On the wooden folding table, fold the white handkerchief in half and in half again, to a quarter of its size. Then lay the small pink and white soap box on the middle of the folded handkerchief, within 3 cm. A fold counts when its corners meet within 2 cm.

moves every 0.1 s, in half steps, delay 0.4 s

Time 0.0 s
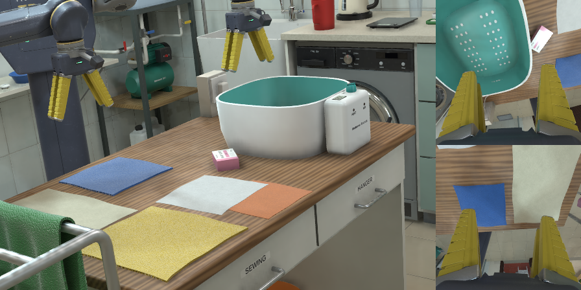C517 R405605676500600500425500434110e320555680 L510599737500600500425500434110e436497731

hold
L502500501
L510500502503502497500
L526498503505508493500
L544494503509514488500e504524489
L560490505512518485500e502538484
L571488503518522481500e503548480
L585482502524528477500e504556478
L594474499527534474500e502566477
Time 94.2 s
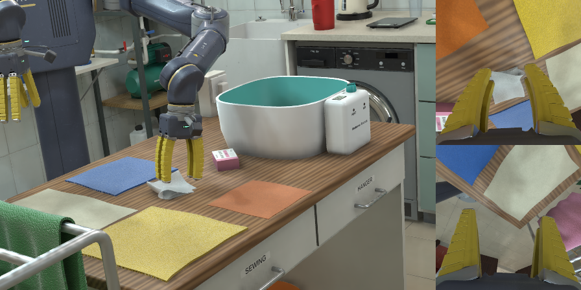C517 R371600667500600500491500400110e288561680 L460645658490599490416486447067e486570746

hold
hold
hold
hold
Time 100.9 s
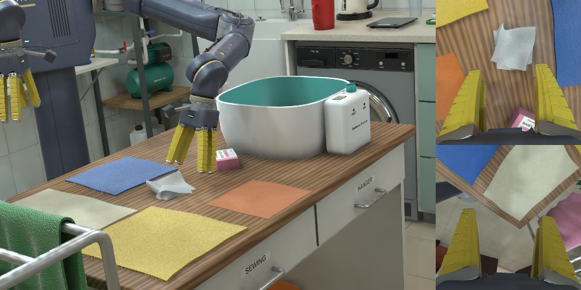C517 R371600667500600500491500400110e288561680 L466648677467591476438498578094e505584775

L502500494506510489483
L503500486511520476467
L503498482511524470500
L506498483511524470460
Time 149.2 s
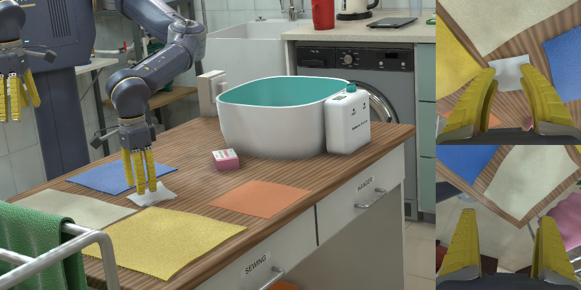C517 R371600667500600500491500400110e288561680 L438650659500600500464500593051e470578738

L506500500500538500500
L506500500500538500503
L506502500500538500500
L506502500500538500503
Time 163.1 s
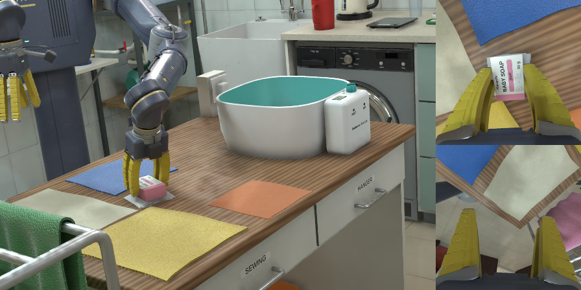C517 R371600667500600500491500400110e288561680 L440653663484595527585500553057e456580731

hold
hold
hold
L505472491e501476492
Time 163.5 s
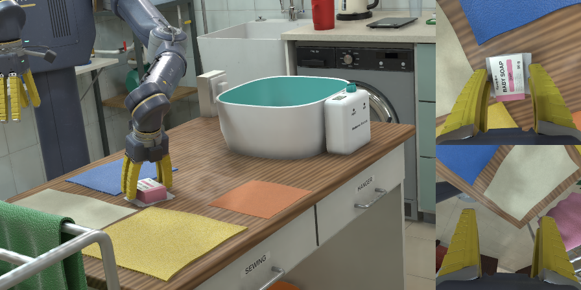C517 R371600667500600500491500400110e288561680 L440653663484595526585500553077e457580732

L511440483
L514416475
L513414477
L515420478
L511438483
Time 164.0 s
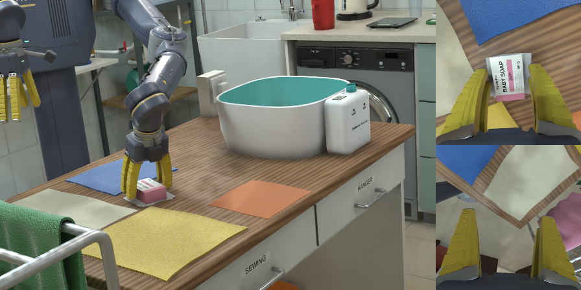C517 R371600667500600500491500400110e288561680 L441649662484595526585500553077e458576730

L505466491
L501490498
hold
hold
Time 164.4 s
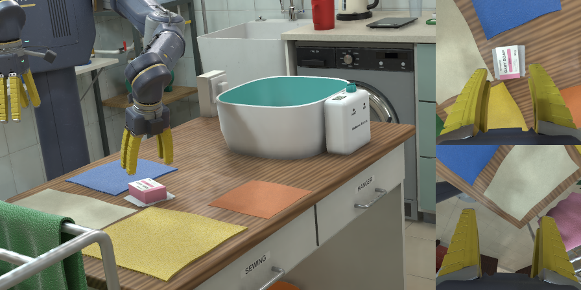C517 R371600667500600500491500400110e288561680 L444632657484595526585500553077e456566727

L499526502490500498504
L498550506478498496510
L496564509472498496500e585546553
L493562508471498498511e571544550
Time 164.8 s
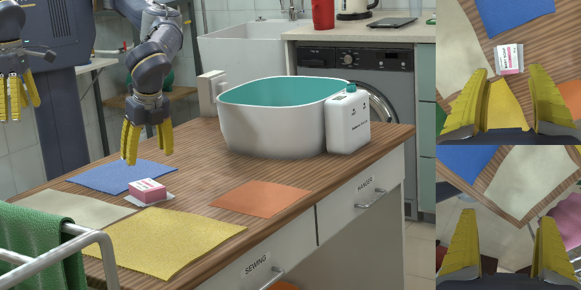C517 R371600667500600500491500400110e288561680 L444630656484595526585500553077e455565727

L493556506479498499500
L499546504487498500500
L500540500494500500500
L500538500
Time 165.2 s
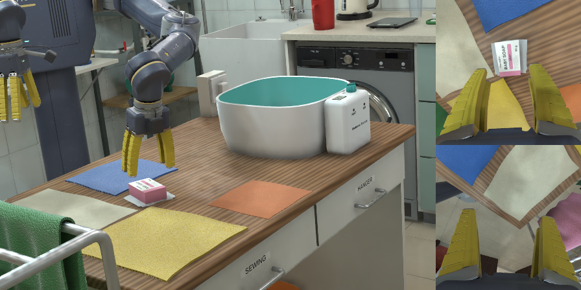C517 R371600667500600500491500400110e288561680 L443641658487599509584506553088e470574736

L500536500
L500534500
L500526500
L500516500
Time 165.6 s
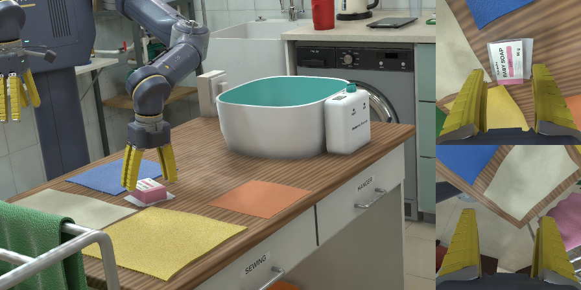C517 R371600667500600500491500400110e288561680 L443651658487599503584509553088e471580739

hold
hold
hold
hold
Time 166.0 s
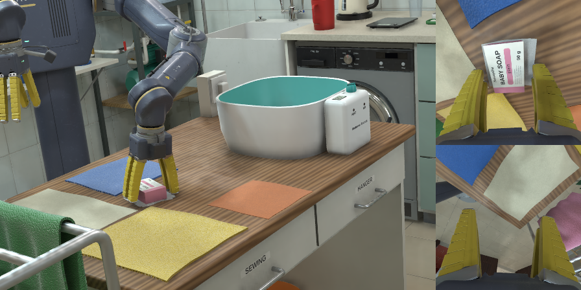C517 R371600667500600500491500400110e288561680 L443656658487599503584509553088e470583739

L498502499
L494502498
L493502495
L493502495
hold
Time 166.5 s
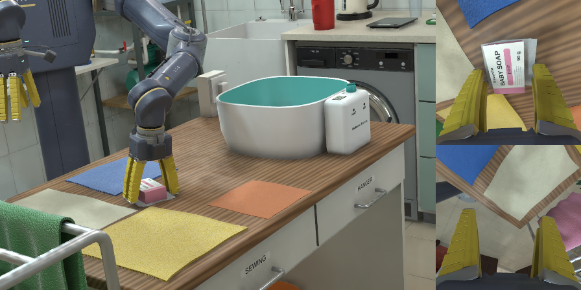C517 R371600667500600500491500400110e288561680 L443656658488599503584509553088e469583739

hold
L500496500
L500488500
L502474501
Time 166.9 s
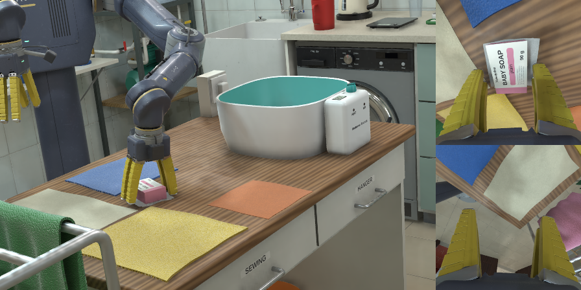C517 R371600667500600500491500400110e288561680 L442656657488599503584509553088e468583738

L505468504
L504476501
L502492501
L498500499500500500500
